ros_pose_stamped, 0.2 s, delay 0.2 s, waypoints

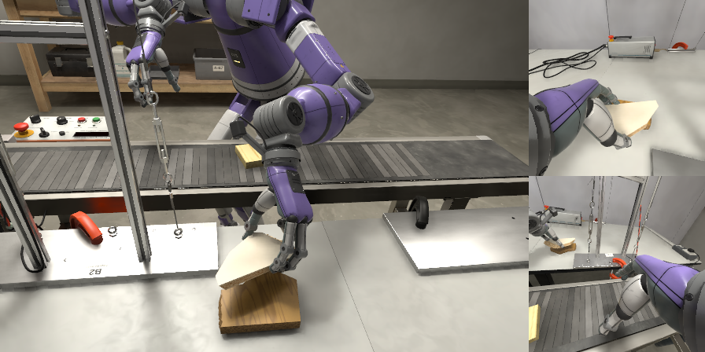R 429 109 163, -5 38 -92, 97 24 5, 96, tips 15 -10 124, 24 103 125, 7 103 126, -10 40 66. L 581 533 55, 47 -11 -88, -25 -97 -2, 65, tips 16 -6 125, 23 -86 125, 6 -87 125, -10 -43 55. Camera 910 754 472, -68 -47 -57, -60 79 6
right_pose: {position: {x: 0.4294, y: 0.1089, z: 0.1628}, orientation: {x: -0.603, y: -0.774, z: -0.137, w: 0.138}}
right_gripper: {position: 0.0960}
right_thumb: {thumb_x: 0.0153, thumb_y: -0.0099, thumb_z: 0.1237}
right_index: {index_x: 0.0236, index_y: 0.1027, index_z: 0.1253}
right_middle: {middle_x: 0.0067, middle_y: 0.1031, middle_z: 0.1257}
right_ring: {ring_x: -0.0101, ring_y: 0.0400, ring_z: 0.0659}
left_pose: {position: {x: 0.5811, y: 0.5329, z: 0.0554}, orientation: {x: 0.961, y: -0.125, z: 0.245, w: 0.023}}
left_gripper: {position: 0.0648}
left_thumb: {thumb_x: 0.0162, thumb_y: -0.0063, thumb_z: 0.1246}
left_index: {index_x: 0.0235, index_y: -0.0856, index_z: 0.1254}
left_middle: {middle_x: 0.0059, middle_y: -0.0867, middle_z: 0.1251}
left_ring: {ring_x: -0.0100, ring_y: -0.0432, ring_z: 0.0552}

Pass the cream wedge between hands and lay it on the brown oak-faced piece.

right_pose: {position: {x: 0.4293, y: 0.1093, z: 0.1623}, orientation: {x: -0.603, y: -0.774, z: -0.137, w: 0.139}}
right_thumb: {thumb_x: 0.0153, thumb_y: -0.0100, thumb_z: 0.1241}
right_index: {index_x: 0.0233, index_y: 0.1023, index_z: 0.1256}
right_middle: {middle_x: 0.0067, middle_y: 0.1037, middle_z: 0.1256}
right_ring: {ring_x: -0.0101, ring_y: 0.0400, ring_z: 0.0660}
left_pose: {position: {x: 0.6028, y: 0.5577, z: 0.0320}, orientation: {x: 0.965, y: -0.096, z: 0.246, w: 0.014}}
left_gripper: {position: 0.0510}
left_thumb: {thumb_x: 0.0193, thumb_y: -0.0503, thumb_z: 0.1147}
left_index: {index_x: 0.0217, index_y: -0.0616, index_z: 0.1224}
left_middle: {middle_x: 0.0061, middle_y: -0.0641, middle_z: 0.1198}
left_ring: {ring_x: -0.0100, ring_y: -0.0427, ring_z: 0.0556}
